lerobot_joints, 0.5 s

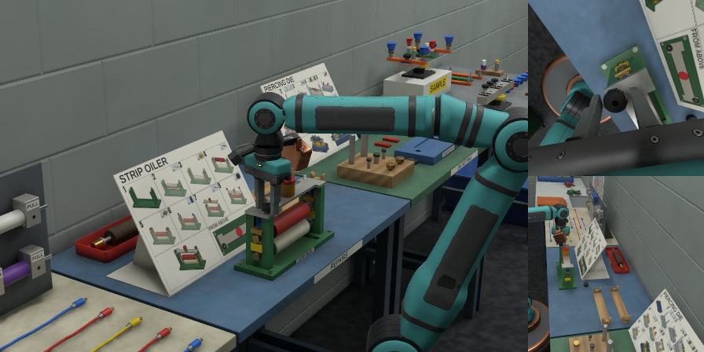R joints -8 -27 119 0 88 129, 373 46 993, 0 0 -100, 86 -51 0, 40. Base. Camera -169 1783 1724, 28 -90 -34, -95 -30 0
{"j1.pos": -8.3, "j2.pos": -27.5, "j3.pos": 119.2, "j4.pos": 0.1, "j5.pos": 88.3, "j6.pos": 129.0, "grip.pos": 37, "forward.pos": 0.0, "left.pos": 0.0, "turn_left.pos": 0.0}

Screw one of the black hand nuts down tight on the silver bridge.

{"j1.pos": -8.3, "j2.pos": -27.6, "j3.pos": 119.2, "j4.pos": 0.1, "j5.pos": 88.2, "j6.pos": 60.0, "grip.pos": 37, "forward.pos": 0.0, "left.pos": 0.0, "turn_left.pos": 0.0}
